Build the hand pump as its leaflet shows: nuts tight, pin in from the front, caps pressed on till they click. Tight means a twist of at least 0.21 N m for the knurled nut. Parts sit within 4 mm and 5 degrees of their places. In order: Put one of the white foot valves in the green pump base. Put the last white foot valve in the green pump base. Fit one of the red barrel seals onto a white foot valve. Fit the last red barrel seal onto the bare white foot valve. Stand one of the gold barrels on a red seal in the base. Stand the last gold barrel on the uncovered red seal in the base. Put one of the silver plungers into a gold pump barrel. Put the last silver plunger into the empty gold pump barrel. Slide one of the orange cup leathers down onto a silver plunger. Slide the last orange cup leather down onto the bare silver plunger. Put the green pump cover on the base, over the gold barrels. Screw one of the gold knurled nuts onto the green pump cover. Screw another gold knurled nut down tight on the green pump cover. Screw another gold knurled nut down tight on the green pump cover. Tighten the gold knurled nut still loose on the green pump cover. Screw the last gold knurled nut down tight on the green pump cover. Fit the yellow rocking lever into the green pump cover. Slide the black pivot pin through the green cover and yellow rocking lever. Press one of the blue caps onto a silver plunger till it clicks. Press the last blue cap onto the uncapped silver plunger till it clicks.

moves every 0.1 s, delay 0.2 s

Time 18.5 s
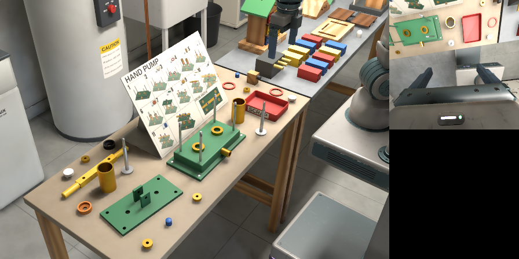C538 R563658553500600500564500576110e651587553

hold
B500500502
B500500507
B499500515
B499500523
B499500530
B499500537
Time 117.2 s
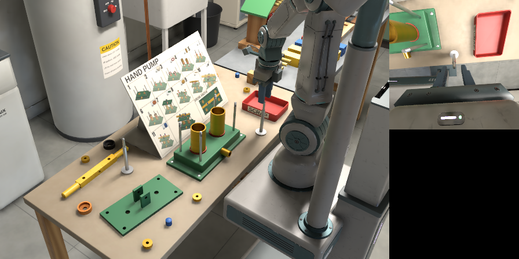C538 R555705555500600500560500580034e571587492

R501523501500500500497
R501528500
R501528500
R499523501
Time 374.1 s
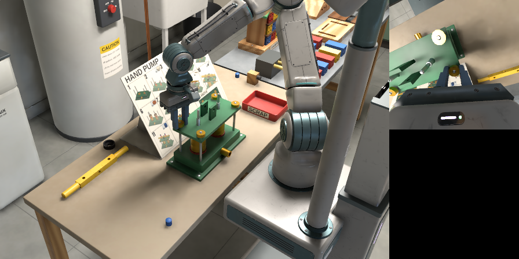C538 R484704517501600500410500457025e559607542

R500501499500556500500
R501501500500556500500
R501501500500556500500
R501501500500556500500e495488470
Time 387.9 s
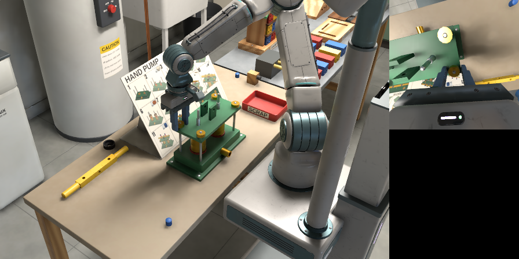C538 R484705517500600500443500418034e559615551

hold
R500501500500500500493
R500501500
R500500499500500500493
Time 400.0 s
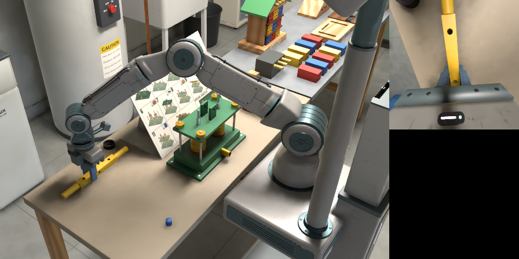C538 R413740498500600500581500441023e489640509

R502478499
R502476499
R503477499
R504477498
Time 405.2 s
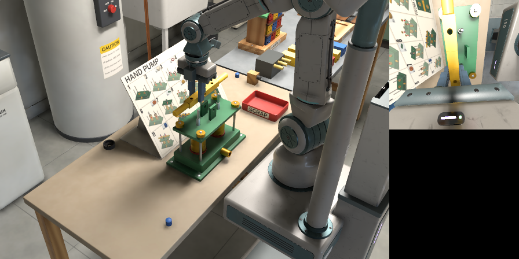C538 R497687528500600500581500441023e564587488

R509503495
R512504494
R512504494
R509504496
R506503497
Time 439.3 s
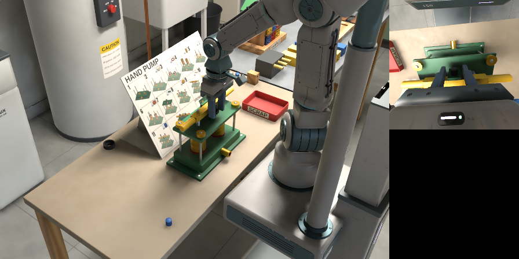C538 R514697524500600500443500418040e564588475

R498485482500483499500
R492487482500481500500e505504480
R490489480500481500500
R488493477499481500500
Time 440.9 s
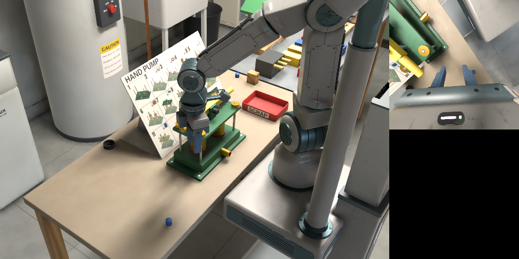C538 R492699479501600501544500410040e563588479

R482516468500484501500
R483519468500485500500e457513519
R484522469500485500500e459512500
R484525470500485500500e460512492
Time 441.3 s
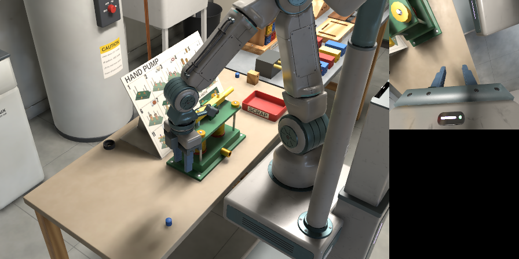C538 R486706468501600501562500421040e546592500

R484530470500485501500e458514487
R485536470500486501500e456517482
R488538477499490501500e462517479
R493538487499494500500e471515478
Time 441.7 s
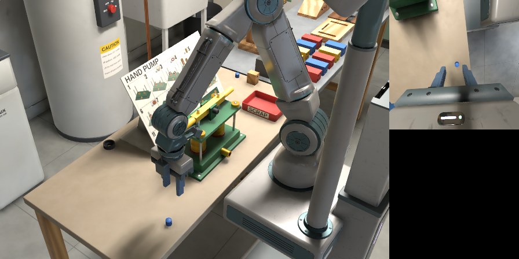C538 R479718455500600501577500436040e528598495

R498530496
R500522499e487507486
R500512501500500501500
hold
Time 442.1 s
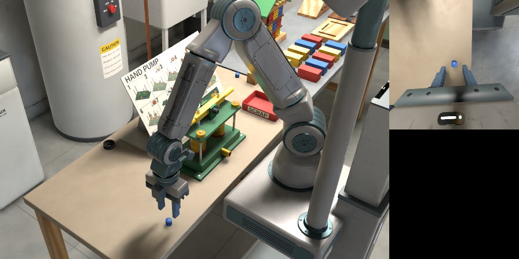C538 R477731452501600500580499440040e518603488

hold
hold
hold
hold
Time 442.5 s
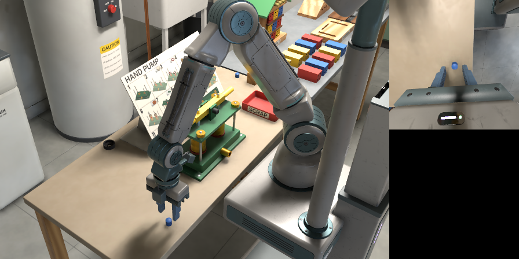C538 R477732452500600500581500441040e517603486

hold
R500503500500500500492
R500507499
R500512498
R500514497
R500514499
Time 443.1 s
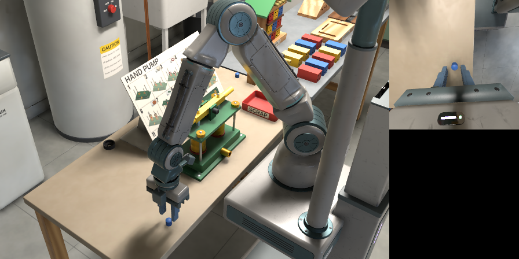C538 R477736452500600500581500441032e516605485

R499511499
R500509500e497503490
R500506500
hold
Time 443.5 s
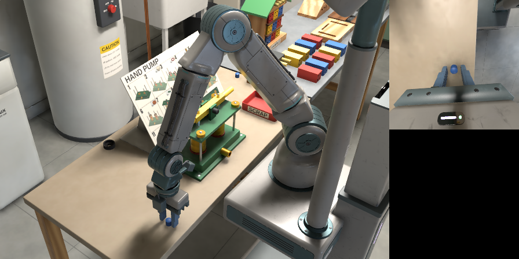C538 R477740451500600500580500441032e513607481

hold
R500500500
R500500500
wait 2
R500500500500500500468
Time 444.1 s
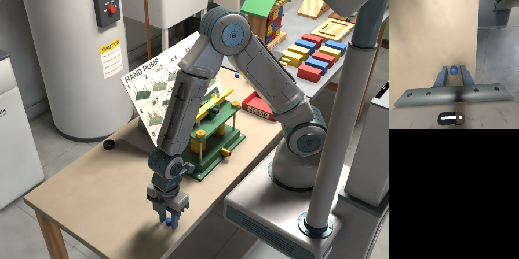C538 R477741451500600500581500441032e513607481

hold
hold
hold
hold
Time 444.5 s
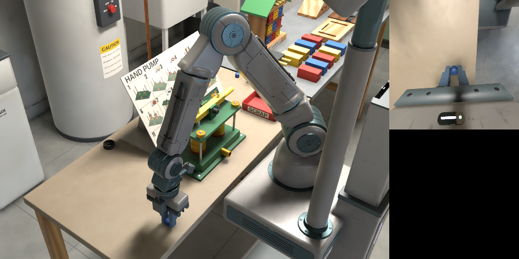C538 R477741451500600500581500441016e513607481

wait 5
R500488500e510493498
R500475500
R501460503e533478498
R502452507e541475497
R504449513
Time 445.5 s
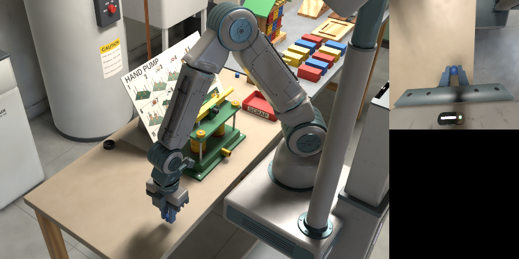C538 R477732452500600500580500441016e520602480

R506451520
R507454526
R508456529
R509457530
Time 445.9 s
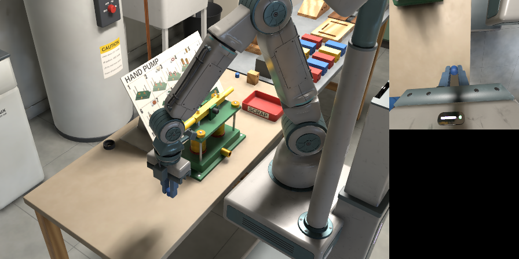C538 R479711459500600500581500441016e539592483

R509458531
R510459533
R512462536
R513468541
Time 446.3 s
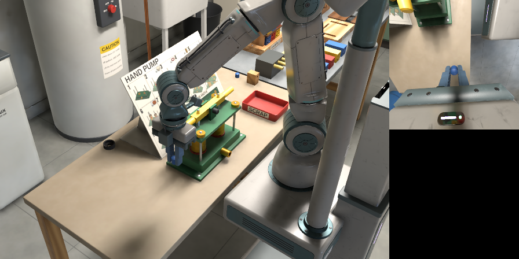C538 R483694472500600500581500441016e557588484

R515476545
R516485549
R518492550
R518497551
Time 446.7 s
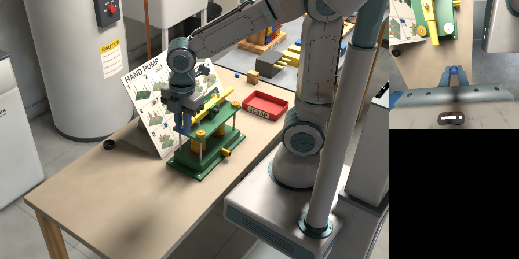C538 R490682493500600500581500441016e569587483

R517500550
R515501546
R512501540
R510501530
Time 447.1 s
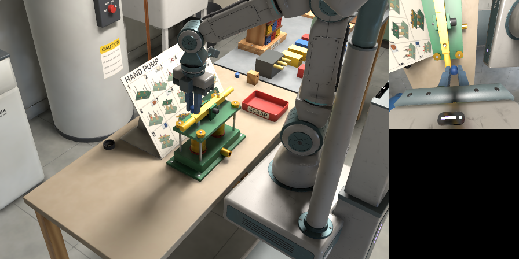C538 R497682513500600500581500441016e572587483

R507500520
R504500510
hold
hold
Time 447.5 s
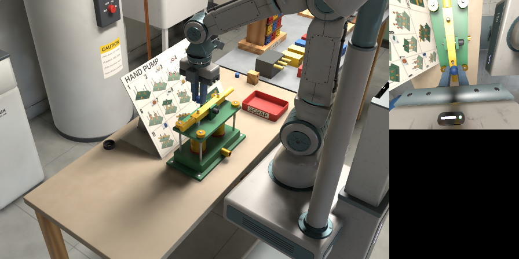C538 R499682520500600500581500441016e571587484

hold
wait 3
R499506500
R497513500
R497516500
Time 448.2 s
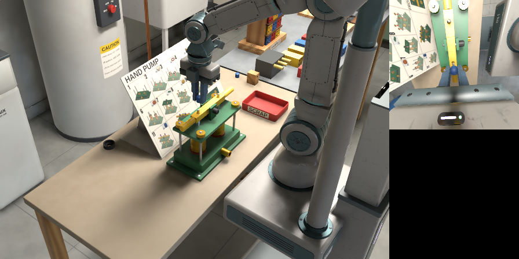C538 R499684520500600500581500441016e571587484

R498515500
R500509500
hold
hold
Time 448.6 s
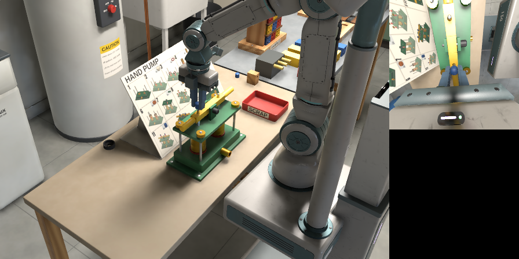C538 R498689520500600500581500441016e567587486

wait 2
R500502500
R500503500
R500504500
R500504500
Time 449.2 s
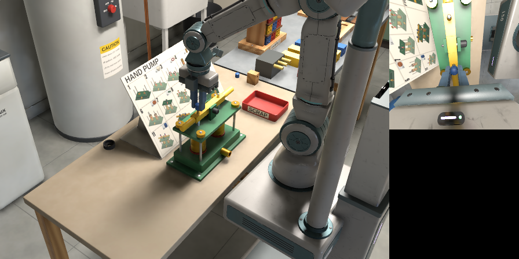C538 R498690520500600500581500441016e567587486

R500504500
R500503501
hold
hold
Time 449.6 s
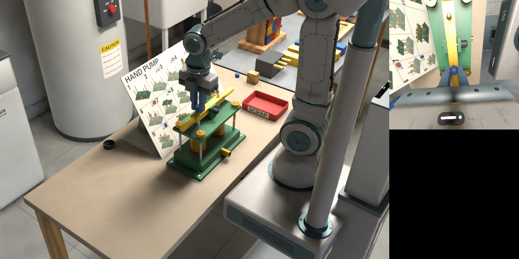C538 R498691520500600500581500441016e566587487

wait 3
R501502500
R501504500
R501505500
R501505500
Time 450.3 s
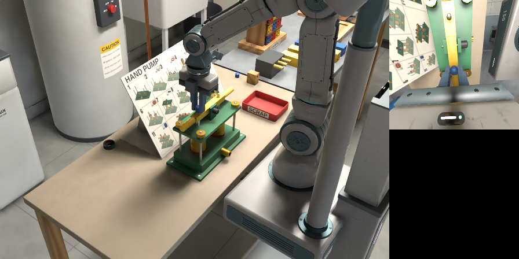C538 R498692520500600500581500441016e566587487

R500505500
R500504500
R500504500
hold
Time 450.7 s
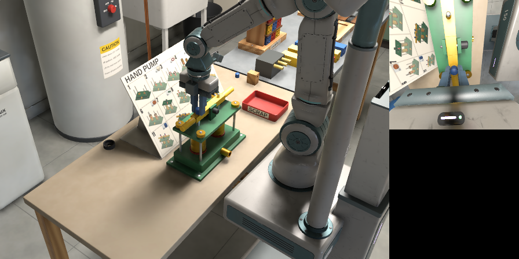C538 R498693520500600500581500441016e565587487

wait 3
R500505500
R500506500
R500508500
R500509500
R501510500
R501511500
hold
R500512500
hold
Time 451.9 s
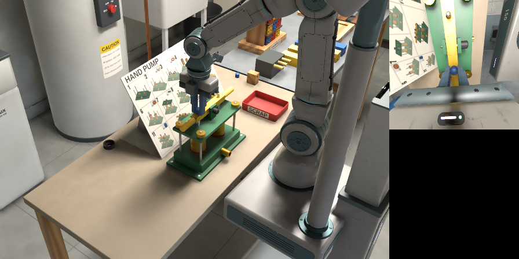C538 R498693520499600501581501441016e565587487

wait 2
R501509499
R500506499
R500503500
R500501500
R500499500
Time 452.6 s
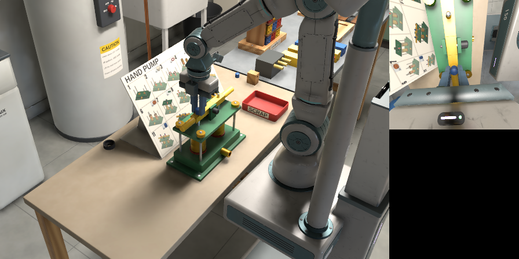C538 R498693520500600501580501441016e565587487

R500498500
R500497499
R500496499
hold
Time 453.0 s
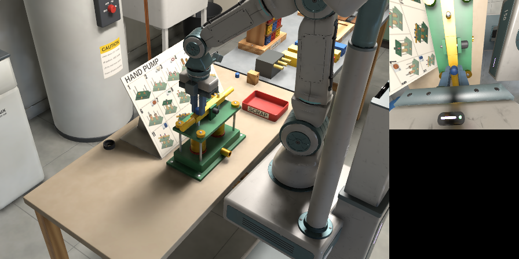C538 R498693520500600500581500441016e565587487

R500498500
hold
hold
hold
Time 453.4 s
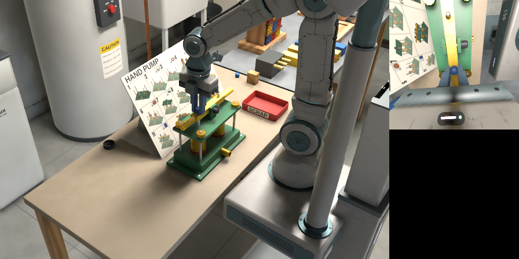C538 R498693520500600500581500441016e566587487

R500500500
R500502500
R501503500
R501502500500500500517
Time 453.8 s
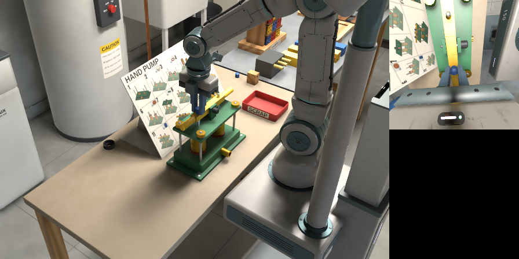C538 R498693520500600500581500441016e565587487

hold
hold
hold
hold
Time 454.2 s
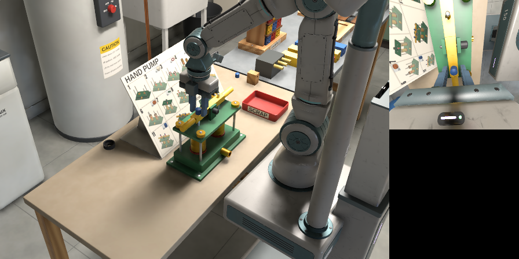C538 R499694520500600500581500441033e565587487

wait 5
R499489500
R500478502
R508472512
R517474524
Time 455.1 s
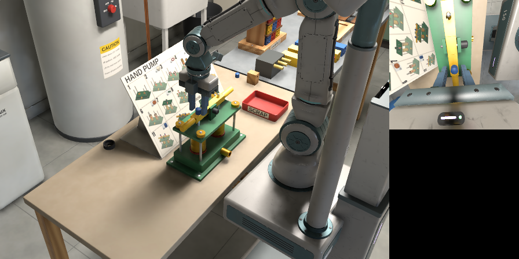C538 R498689520500600500581500441033e567587486

R524483535
R527493541
R529500543
R529501544
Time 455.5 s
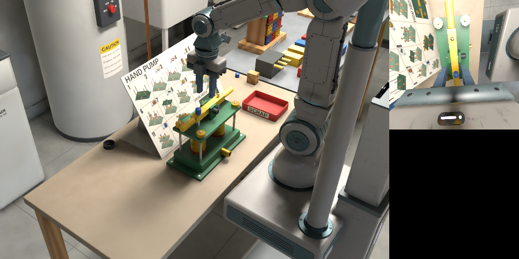C538 R507682533500600500580500441033e572587485

R529501544
R529502544
R528504544
R526506544
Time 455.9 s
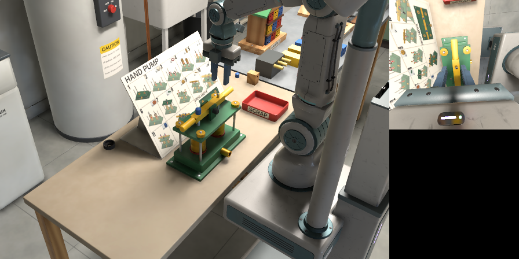C538 R519682551500600500581500441033e569587488

R524508545
R522511547
R521513548
R519515547
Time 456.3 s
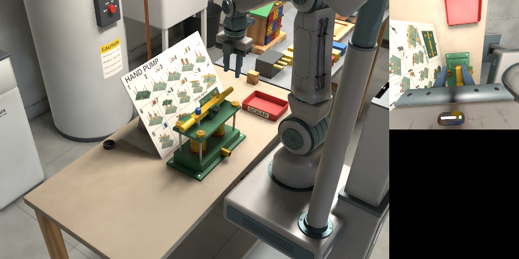C538 R529686570500600500581500441033e562588498

R517516546
R515517546
R515518548
R515519548
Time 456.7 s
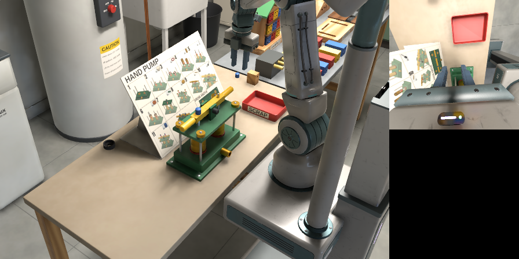C538 R537692589500600500581500441033e554593513

R512519548
R509519549
R507519549
R505520549
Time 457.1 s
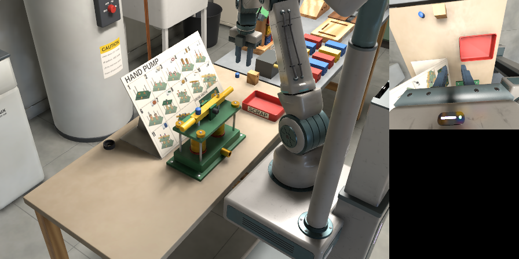C538 R542701612500600500581500441033e549602531

R502520549
R500520549
R498520548
R497522546
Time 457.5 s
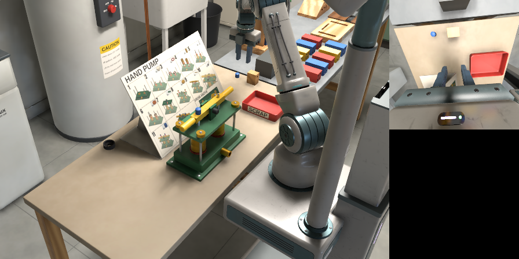C538 R543709632500600500581500441033e547616548

R497526544
R496530540
R497534529
R498535517
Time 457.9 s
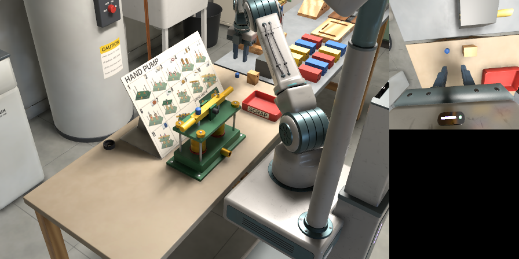C538 R542721650500600500581500441033e547635564

R498530507
R499521502
R500511500
hold
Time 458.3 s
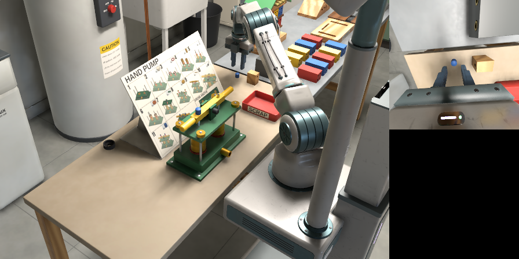C538 R542732653500600500581500441033e547645569

hold
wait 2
R500504500500500500503
R501508500
R501512501
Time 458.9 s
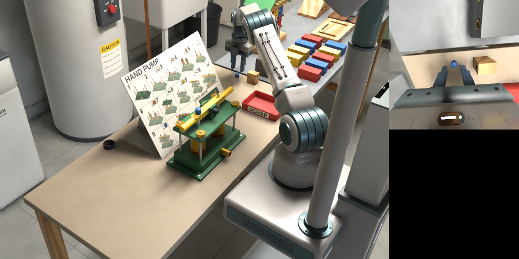C538 R542732653500600500581500441033e547646569

R501514501
R500514501500500500503
R500513500500500500495
R500510500
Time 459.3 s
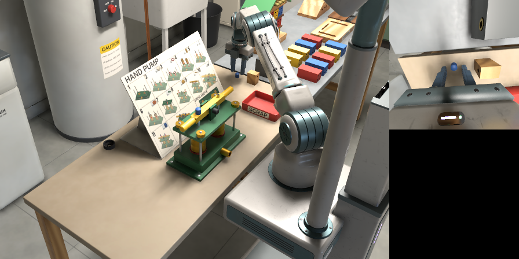C538 R542737653500600500581500441036e547649570

R500507500
hold
hold
R500500500
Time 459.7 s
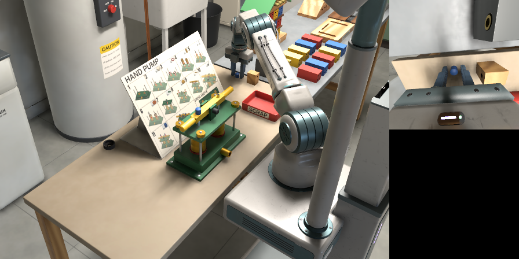C538 R542741653500600500581500441031e547650571

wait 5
R500500499
hold
hold
R499499500
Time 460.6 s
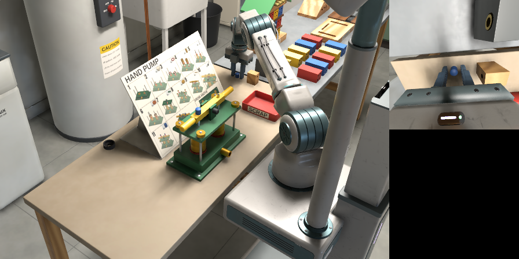C538 R542741653500600500581500441031e547650571

hold
R500499500500500500468
R500500500
hold
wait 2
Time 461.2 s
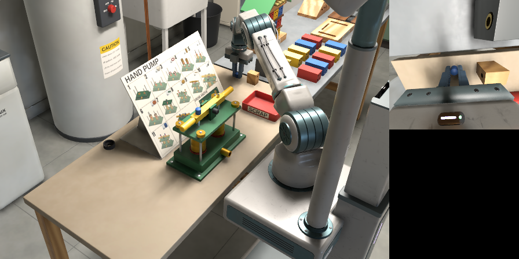C538 R542741653500600500581500441017e547650571

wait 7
R501500500
hold
hold
hold
R500488500
R500474499
R500459497
R501453492
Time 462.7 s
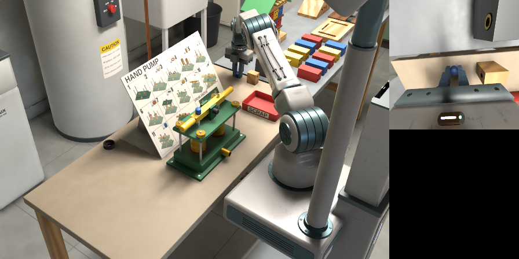C538 R542736653500600500581500441017e547647570

R502451482
R502455470
R501463461
R501470455
